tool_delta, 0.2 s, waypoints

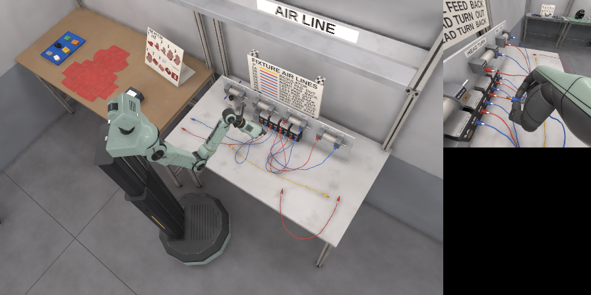R -28 1724 1108, 24 87 42, 73 12 -67, 1, tips 23 41 128, 25 67 131, 8 54 76, -13 52 67. Base. Camera 1925, -13 86 50, 99 15 0

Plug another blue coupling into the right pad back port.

R525487523501498501499t501510496i501492496m500500500r500500500 B500500500
